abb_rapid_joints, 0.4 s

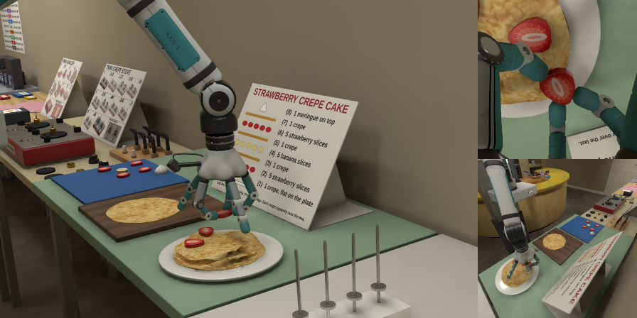R joints 34 51 96 0 34 -34, 520 -307 61, 0 1 -100, 100 0 0, 33, tips 0 -27 133, 105 -34 136, 14 18 133, -14 19 132, -107 -35 134. Torso joints 830. Base. Camera -313 -1355 544, 62 74 -26, 75 -65 -6
MoveAbsJ [33.8,50.8,95.9,0.3,33.6,-33.9], vmax, fine, tool0;
g_MoveTo 33.1;
Set_thumb [0.0,-27.0,132.6];
Set_index [104.6,-34.1,136.1];
Set_middle [14.1,18.3,132.8];
Set_ring [-13.8,19.1,132.3];
Set_little [-107.5,-35.1,134.0];
Set_torso [830.0];
Set_base [0.0,0.0,0.0];

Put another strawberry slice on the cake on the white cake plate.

MoveAbsJ [37.5,56.1,89.7,-0.2,34.2,-37.1], vmax, fine, tool0;
g_MoveTo 30.5;
Set_thumb [0.0,-25.6,131.3];
Set_index [105.6,-34.1,135.1];
Set_middle [12.2,16.4,130.9];
Set_ring [-13.7,19.9,132.3];
Set_little [-107.8,-35.2,134.3];
